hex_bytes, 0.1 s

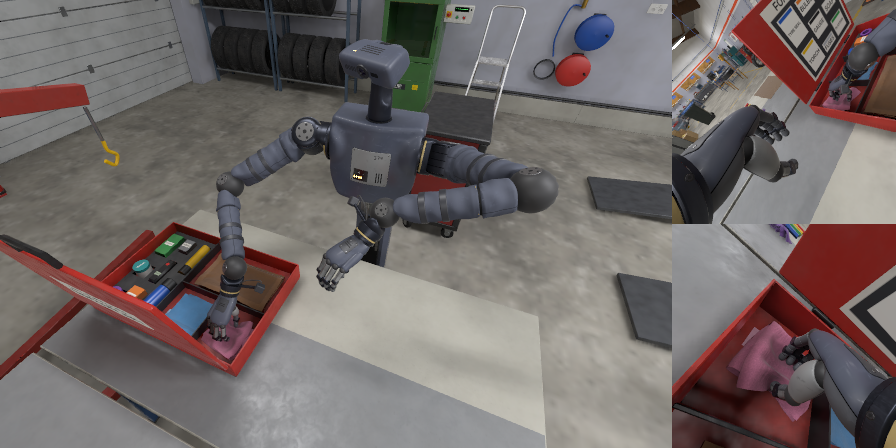R -340 960 533, -1 100 -1, -39 -1 -92, 37, tips 16 22 124, 21 74 126, 4 74 125, -13 69 122, -27 70 109. L -2 664 523, -15 98 -10, 83 18 52, 39, tips 15 -20 124, 21 -74 125, 4 -74 126, -13 -74 122, -27 -77 109. Base. Camera 982, 1 67 74, 100 -1 0

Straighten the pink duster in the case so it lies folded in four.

80080080080080080089A7F37CE7F880083280D8008337F380084D80080084080D80080080080080080096F800800800800800800800800800800800800800800800800800800
